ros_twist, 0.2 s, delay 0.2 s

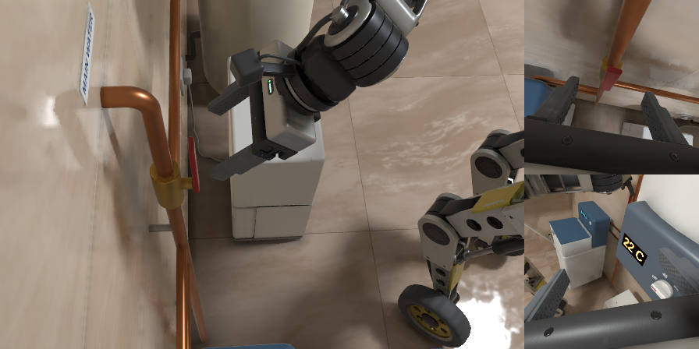R 422 -89 1251, -16 92 -36, 89 29 35, 110. L 376 588 1114, 46 46 -76, 71 -71 1, 77. Camera 134 829 1677, 28 -37 -89, -75 -66 4

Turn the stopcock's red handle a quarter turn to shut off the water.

right_twist: {linear: {x: 0.000, y: 0.000, z: 0.000}, angular: {x: 0.00, y: 0.00, z: 0.00}}
right_gripper: {position: 0.110}
left_twist: {linear: {x: 0.039, y: 0.041, z: -0.058}, angular: {x: 0.02, y: -0.03, z: 0.02}}
left_gripper: {position: 0.044}
